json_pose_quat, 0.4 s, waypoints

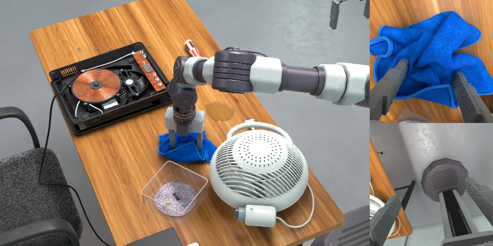R 372 69 1062, 0 0 -100, 0 -100 0, 104. L 366 597 770, 0 0 -100, -57 -82 0, 70. Camera -767 1029 2171, 64 -24 -73, -40 -92 -4
{"right": {"position": [0.372, 0.069, 1.062], "rotation": [0.001, 1.000, 0.000, -0.001], "gripper": 0.104}, "left": {"position": [0.366, 0.597, 0.770], "rotation": [0.000, -0.954, 0.300, 0.002], "gripper": 0.070}}

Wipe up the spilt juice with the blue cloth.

{"right": {"position": [0.371, 0.069, 1.063], "rotation": [0.001, 1.000, -0.001, -0.001]}, "left": {"position": [0.367, 0.597, 0.770], "rotation": [-0.001, -0.954, 0.300, 0.002], "gripper": 0.050}}
